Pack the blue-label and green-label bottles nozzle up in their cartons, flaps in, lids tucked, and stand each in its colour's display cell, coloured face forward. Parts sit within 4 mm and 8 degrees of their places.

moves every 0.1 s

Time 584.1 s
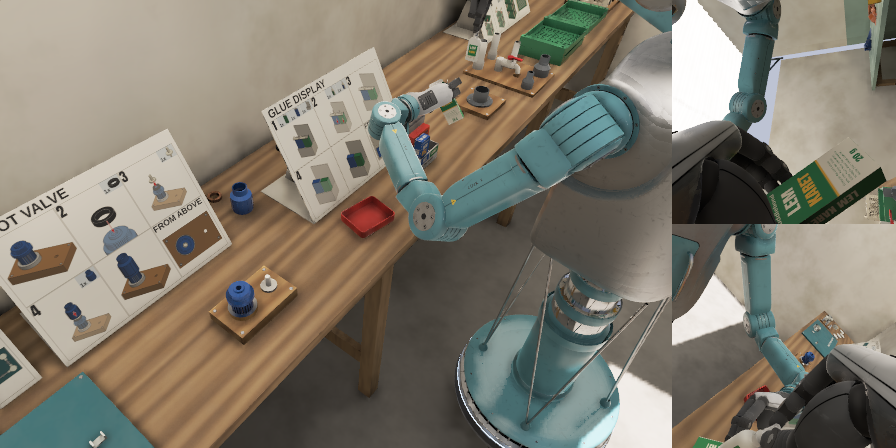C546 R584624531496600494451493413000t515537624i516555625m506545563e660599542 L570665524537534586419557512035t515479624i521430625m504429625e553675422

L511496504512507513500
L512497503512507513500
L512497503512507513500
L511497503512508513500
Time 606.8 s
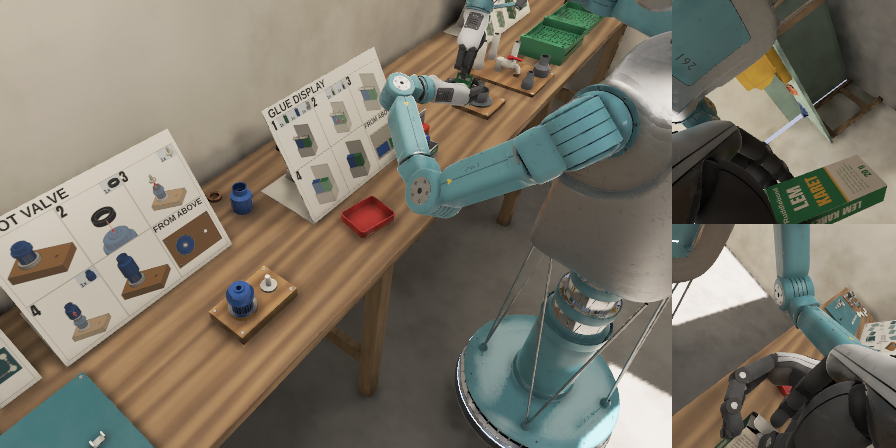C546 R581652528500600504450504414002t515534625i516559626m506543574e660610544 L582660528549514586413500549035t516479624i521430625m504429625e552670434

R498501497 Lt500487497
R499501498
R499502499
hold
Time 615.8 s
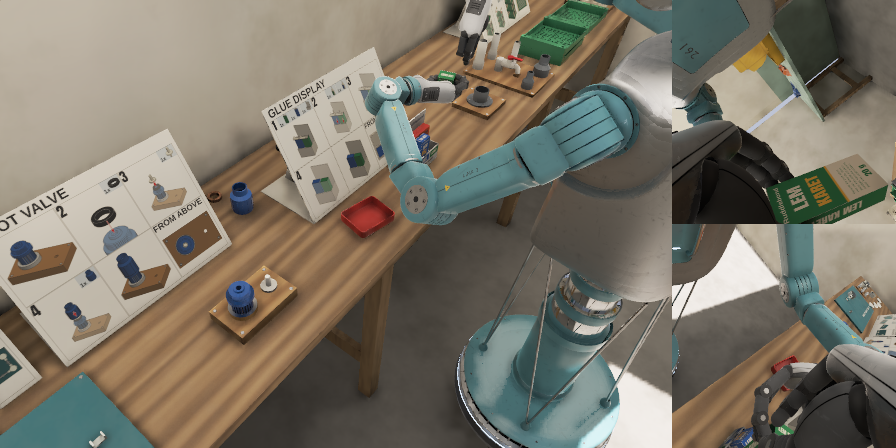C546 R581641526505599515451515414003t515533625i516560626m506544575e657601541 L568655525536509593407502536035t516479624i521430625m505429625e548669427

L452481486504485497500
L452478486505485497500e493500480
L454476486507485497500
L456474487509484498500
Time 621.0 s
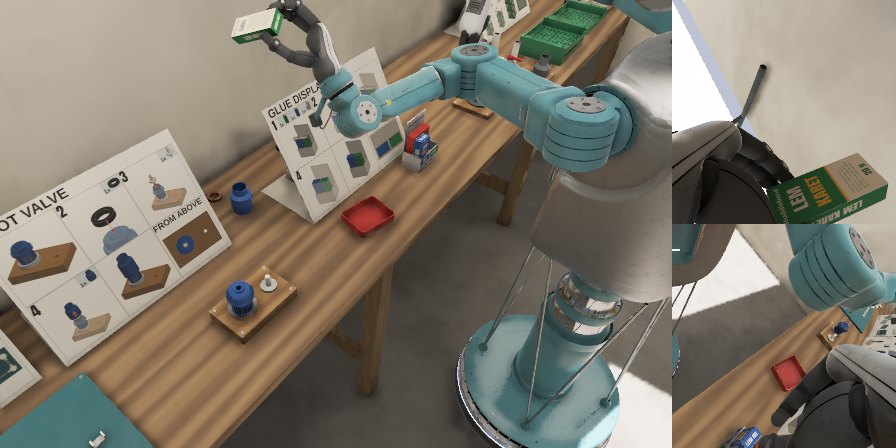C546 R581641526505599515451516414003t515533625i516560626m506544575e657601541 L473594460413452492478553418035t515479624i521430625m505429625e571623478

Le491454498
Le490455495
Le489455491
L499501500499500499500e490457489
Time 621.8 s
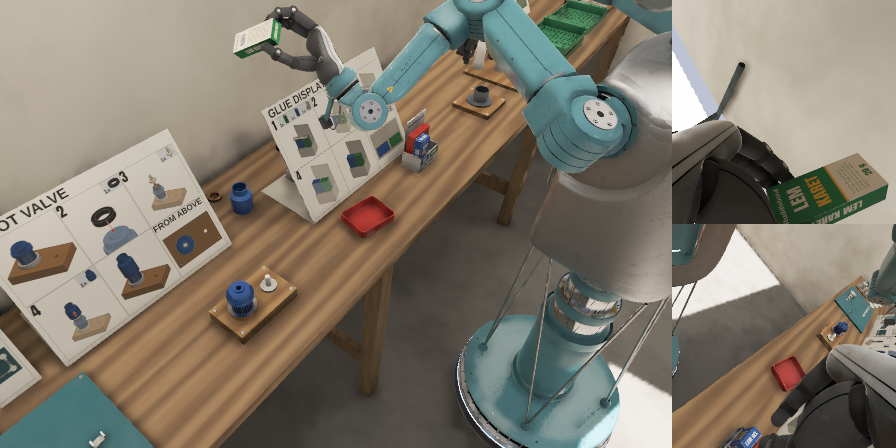C546 R581640526505599515451515414003t515533625i516560626m506544575e657601541 L473601462407466485493554416035t515479624i521430625m505429625e568589473

L512533524494498481500e515472493
L517534530494501482500e513470490
L525531533493505485500e511472489
L530526535493508488500e521488500
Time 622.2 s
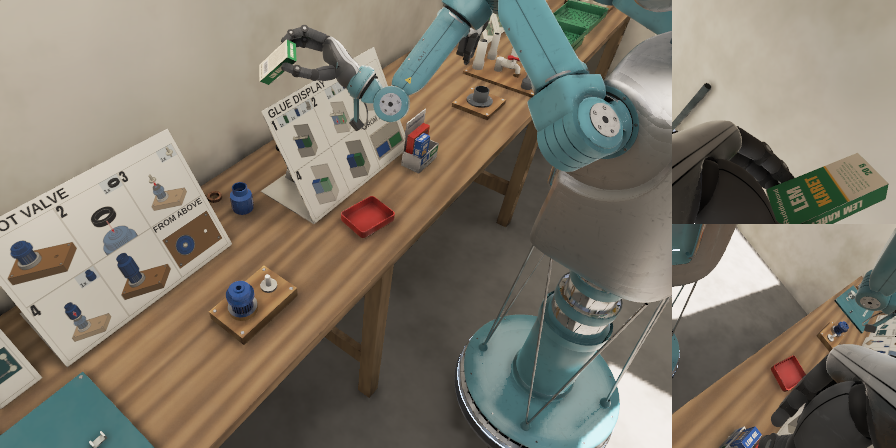C546 R581641526505599515451516414003t515533625i516560626m506544575e657602541 L480616474401489488505546412035t515479624i521430625m505429625e574577469

L530521533493510490500e530503510
L520514521496507494500
L507505507499503498500
L500501500
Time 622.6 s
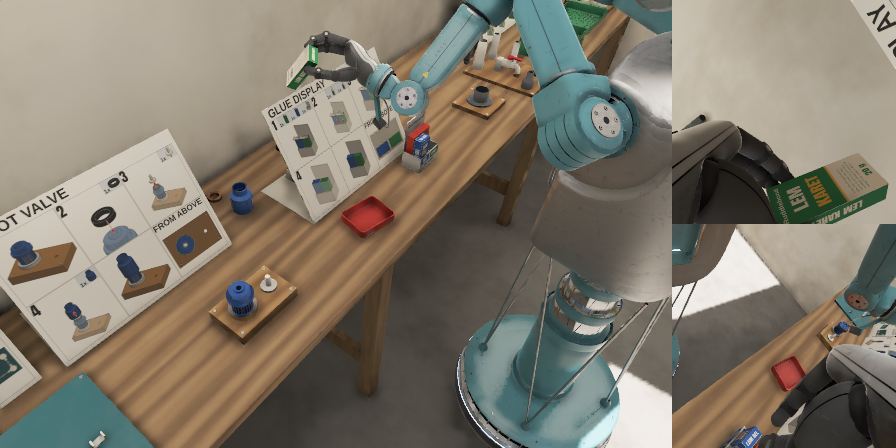C546 R581641526505599515451515414003t515533625i516560626m506544575e657602541 L489622484400497498501541409035t515479624i521430625m505429625e582578472

hold
hold
hold
L498500499500499500500
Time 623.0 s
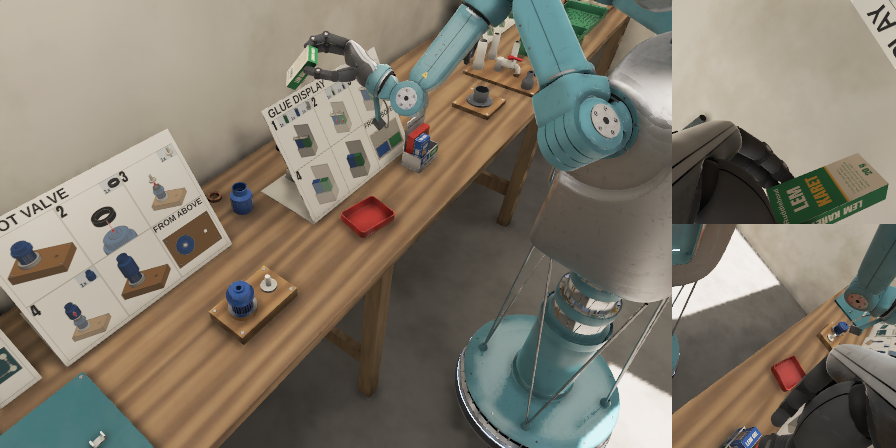C546 R581641526505599515451515414003t515533625i516560626m506544575e657602541 L489622484400497498500541409035t515479624i521430625m505429625e582578472

L492501495500497499500e499504502
L485502490501495498500e496507503
L477503484503492496500e493508503
L470503478504489495500e491510503
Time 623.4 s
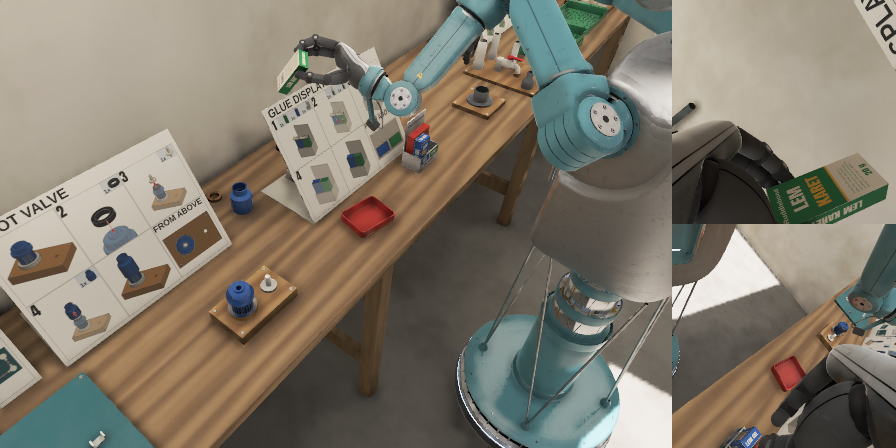C546 R581640526505599515451515414003t515533625i516560626m506544575e657601541 L483623479400501491509542410035t515479624i521430625m505429625e581581473

L466503472505486494500e490511503
L464502468506485493500e489513503
L463500464507483492500e489514503
L463499462509482492500e489518504
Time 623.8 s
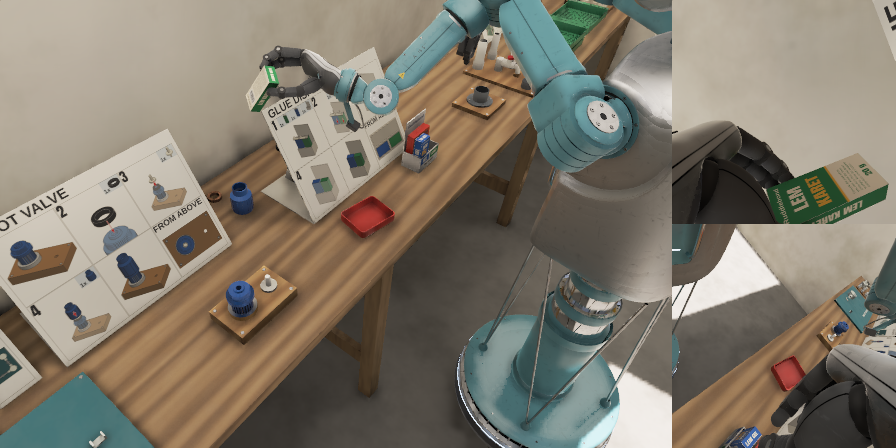C546 R581641526505599515451516414003t515533625i516560626m506544575e657601541 L469624467404510473528547416035t515479624i521430625m505429625e576586474

L465497461510482492500e488518503
L468495462512482492500t502487498m499505498e487518502
L471492463513481492500e487516501
Re500498500 L474490466515481493500e488516499
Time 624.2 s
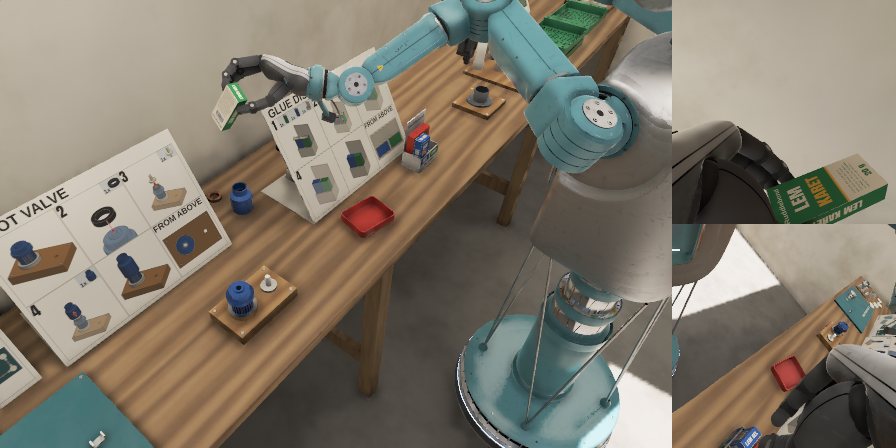C546 R581640526505599515451516414003t515533625i516560626m506544575e657602541 L454623448419530450558554439035t516480625i521430625m504430624e570593475

L477490470516482494500e486517499
L481488476517483495500e486516498
L485490481518483495500e485516497
L488490489518484496500
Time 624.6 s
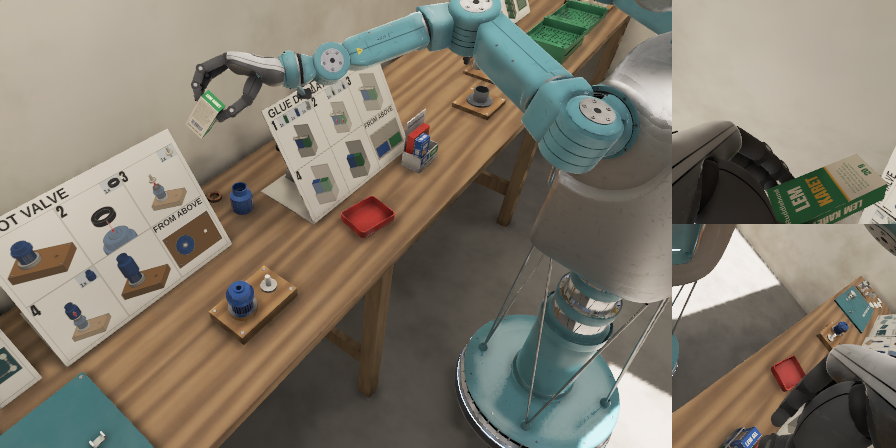C546 R581640526505599515451516414003t515533625i516560626m506544575e657601541 L446619437437550441575560471035t516480625i521430625m504430624e564600474

L492491496517485498500t500486497m500503499
L496494502516487499500
L498497507516488499500
L500500511515489500500e490519496
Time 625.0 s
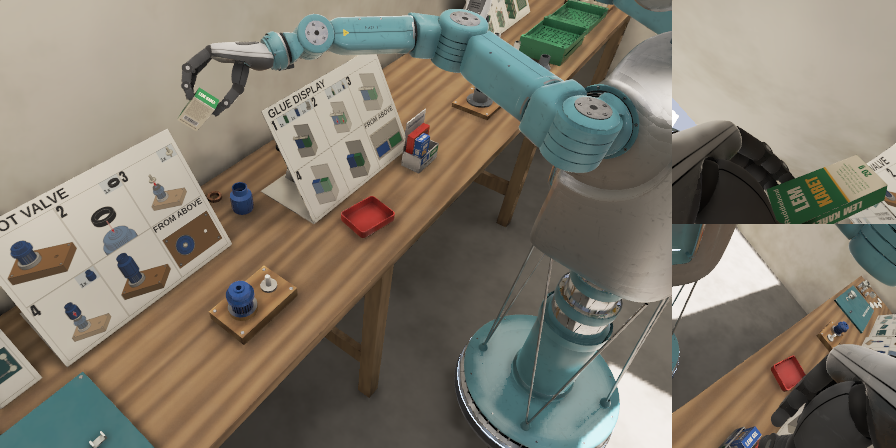C546 R581641526505599515451516414003t515533625i516560626m506544575e657601541 L444617437450566444579561502035t516479624i521430625m504429624e559608473

L503503514513489501500e492522497
L506506516511490501500e493523497
L507508516510491501500e496520497
L507509515509493501500e497516498
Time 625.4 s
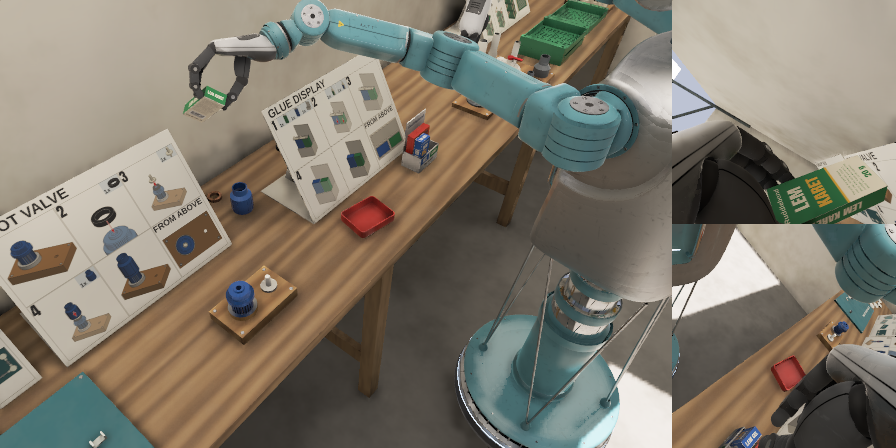C546 R581640526505599515451516414003t515533625i516560626m506544575e657601541 L446620444457575450576560524035t516479624i521430625m504429624e556617471

L507510513507494501500e498514498
L506509511506495501500e499512498
L505506507504496501500e500508499
L503503503e500505500
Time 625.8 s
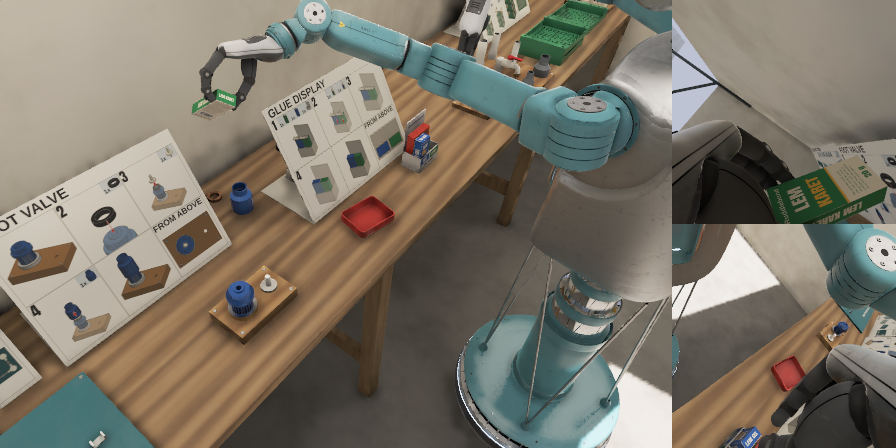C546 R581641526505599515451516414003t515533625i516560626m506544575e657601541 L449624449460579454573558535035t516479624i521430625m504429624e556622471

L501501502
hold
hold
hold
L500500500501500500500e496509496
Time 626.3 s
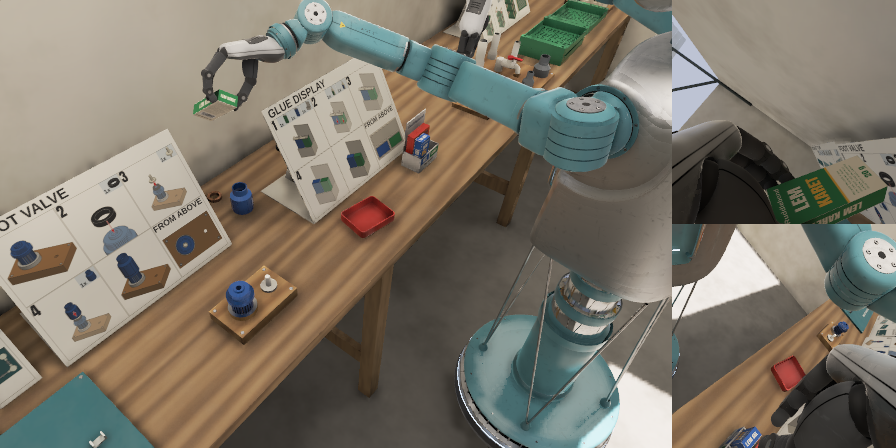C546 R581640526505599515451516414003t515533625i516560626m506544575e657601541 L449624449460579454573558536035t516479624i521430625m504429624e556623471

Le491518491
L500500499e488522487
Lt499487497i500509498e487521485
Le486520484
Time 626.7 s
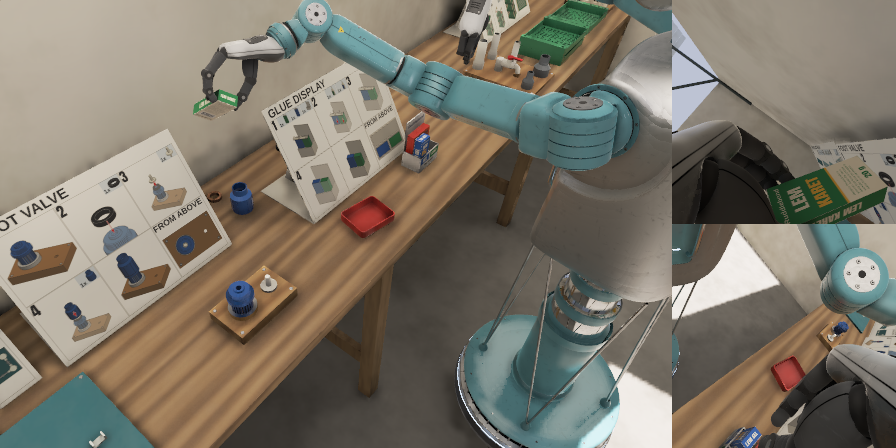C546 R581640526505599515451515414003t515533625i516560626m506544575e657601541 L449624449460579454573558536035t515479624i521430625m504429624e551631466

Le485518482
Le484516480
Le483513478
L500500500t502486498e482511477
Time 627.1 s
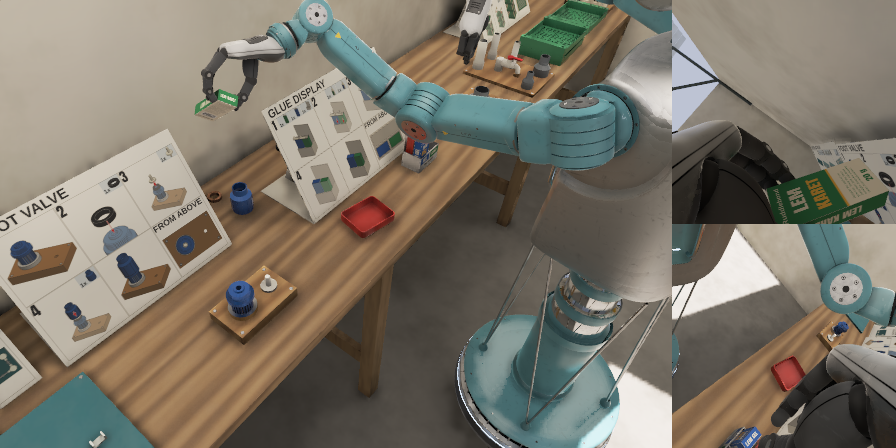C546 R581640526505599515451515414003t515533625i516560626m506544575e657601541 L450624449460579454573558536035t514479624i521430625m504429624e545638457

Le482508476
R503499502 L504502503499502500500e488512479
R511496506 L519506512496508501500e505526489
R519494510 L533509521493514502500e520539496
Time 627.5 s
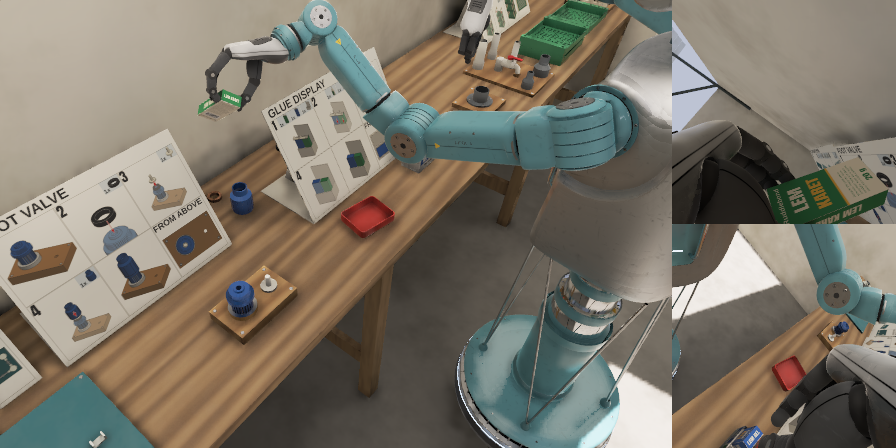C546 R583640527505599515451516414003t515533625i516560626m506544575e659601542 L452625451457578454574559531035t514479625i521430625m504429624e541645449

R522493513 L539510523491516502500e520540491
R522494513 L539511522491516502500e517536485
R521493512 L538512521491516501500e515532483
R521493512 L539513522491516501500e513528481
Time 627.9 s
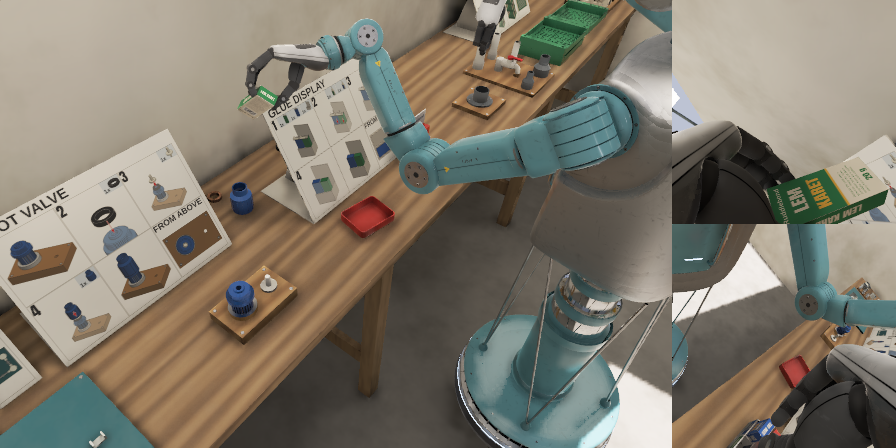C546 R592637532505599515451515414003t515533625i516560626m506544575e668600546 L469630461444570457577564504035t514479625i521430625m504429624e549661444

R522494512 L539512522491516502500e515525483
R522494512 L538512522492516502500e518522487
R522493512 L538511522492516502500e518520489
R520493511 L538511522491516502500e512516486
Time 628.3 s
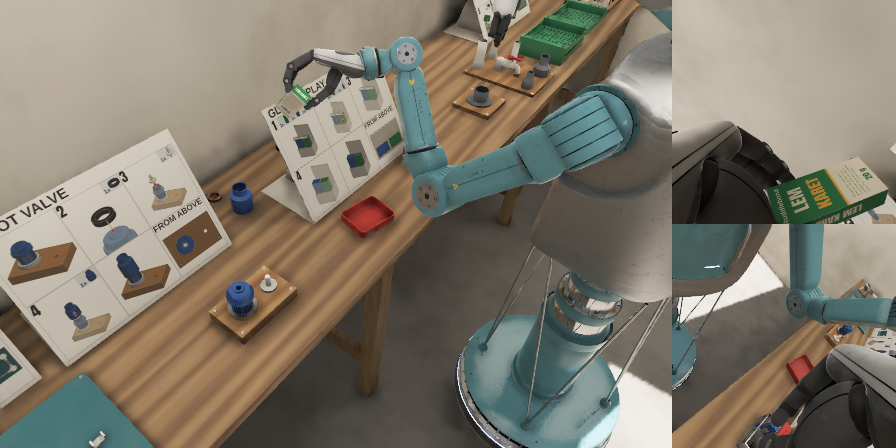C546 R602634538505599515451515414003t515533625i516560626m506544575e676599549 L485635471432563463572565477035t514479625i521430625m504429624e556672437

R516495509 L537511523491516502500e510513486
R511497506 L537511522492516501500e506510485
R505499503 L537512522492516501500e507509487
L537512522491516502500e509510489
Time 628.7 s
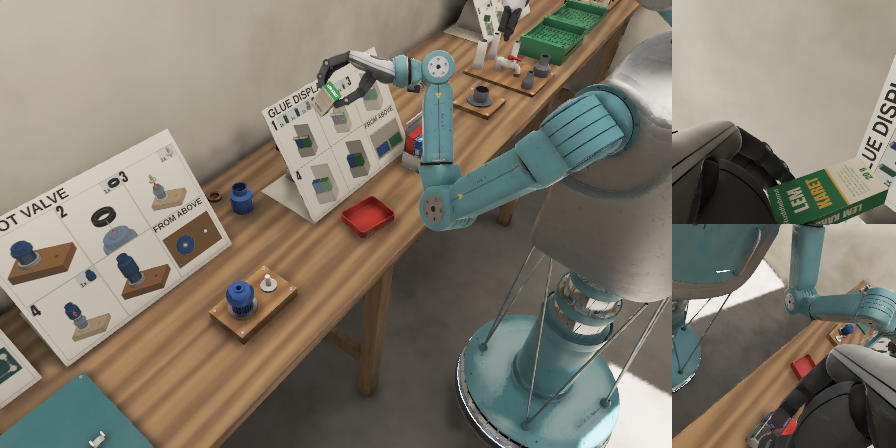C546 R607633540505599515451515414003t515533625i516560626m506544575e681599550 L501640481422557474562562452035t514479625i521430625m504429624e560677431

L537512522491517502500
R500500500 L537512521491517501500
L536512520492516502500t503486497
L536512519492516502500
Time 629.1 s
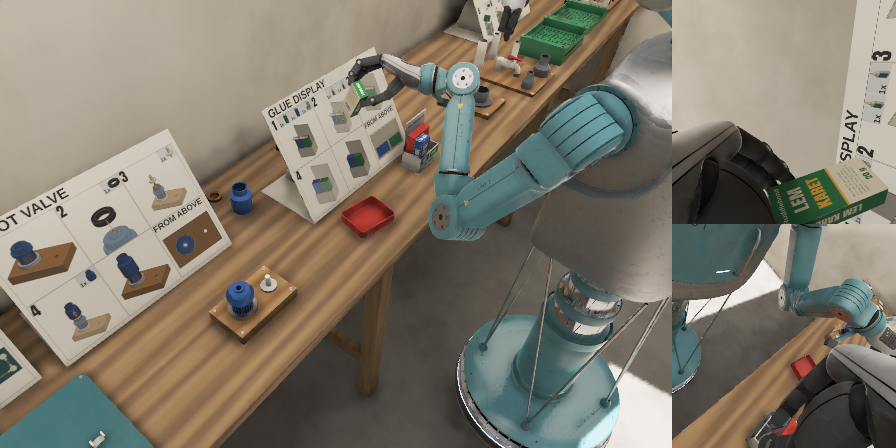C546 R607633540505599515451515414003t515533625i516560626m506544575e681599550 L517644491415552487545556431035t515479625i521430625m504429624e565680427

L536513518491516502500
L535513517491517502500
L533514516491517501500
L532513514492516501500
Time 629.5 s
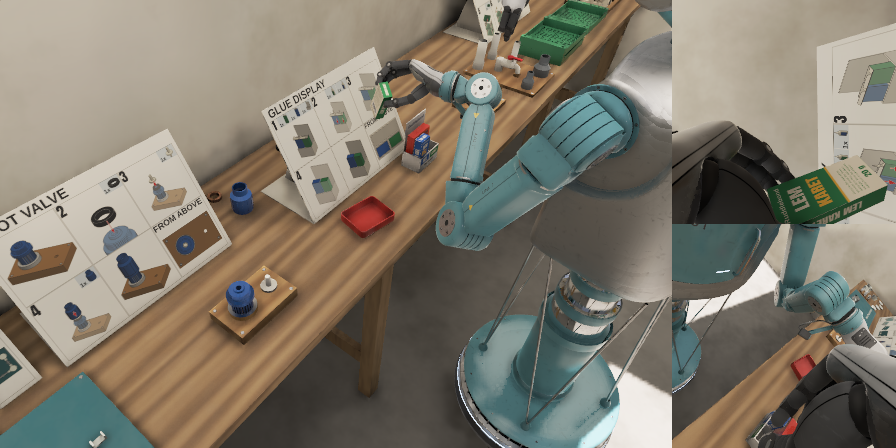C546 R607633540505599515451516414003t515533625i516560626m506544575e681599550 L532650499413548501524546415035t516479624i521430625m504429624e568683424

L531512514492516502500
L530512514491517502500
L530513514491517502500
L529514513491516501500t500486497
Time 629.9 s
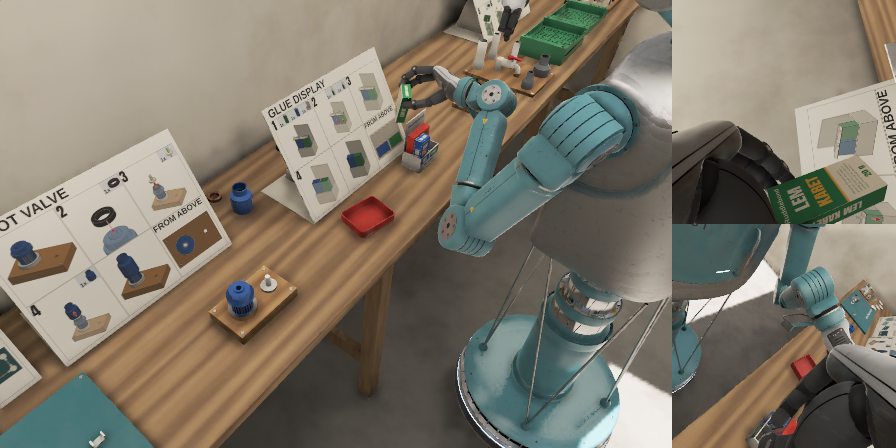C546 R607633540505599515451516414003t515533625i516560626m506544575e681599550 L545655506413547517501535406035t516479624i521430625m504429624e568683421

L529514512492516501500
L528513511492517502500
L528514511491517502500
L528514511491517501500
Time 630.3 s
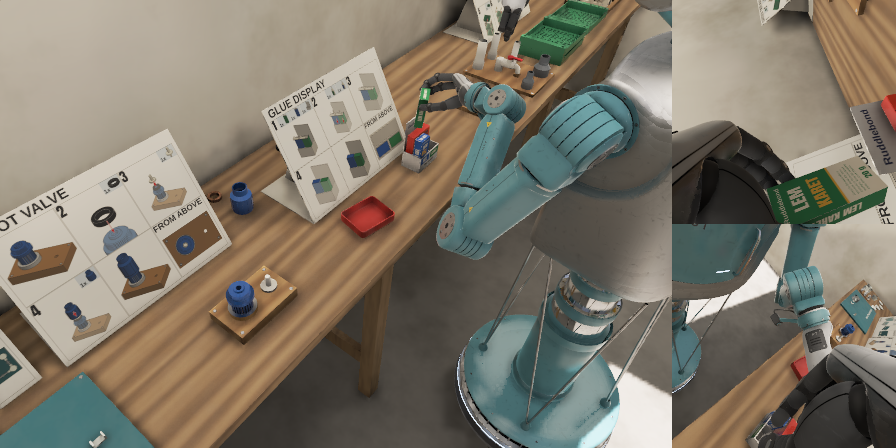C546 R607633540505599515451516414003t515533625i516560626m506544575e681599550 L558661511418547531477523405034t515479624i521430625m504429624e567683420

L528514511491517501500
L527514511491516502500
L526514512492516502500
L526516512492517501500
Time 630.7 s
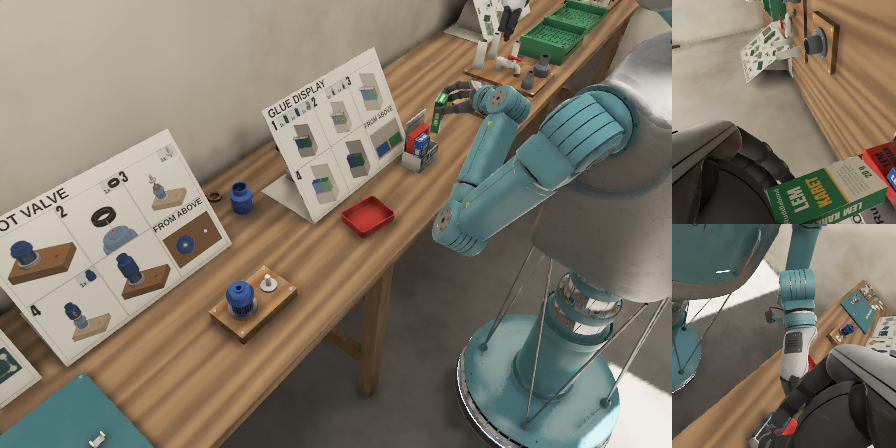C546 R607633540505599515451516414003t515533625i516560626m506544575e681599550 L570668517425550544454509412034t515479624i521430625m504429624e565682422

L524522511492516501500
L519526510493513501500
L509527506496508501500
L501523503
